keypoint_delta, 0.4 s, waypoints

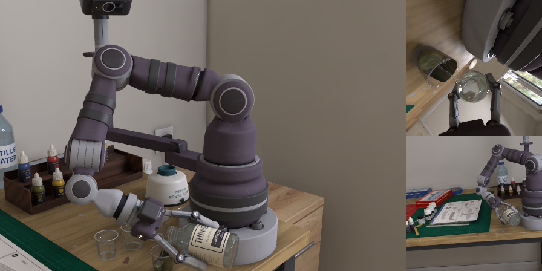R 1 320 581, 88 47 5, 30 -64 71, 48. Camera 379, 0 26 97, 100 -1 0

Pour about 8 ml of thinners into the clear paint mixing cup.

R500500500504492509496507491
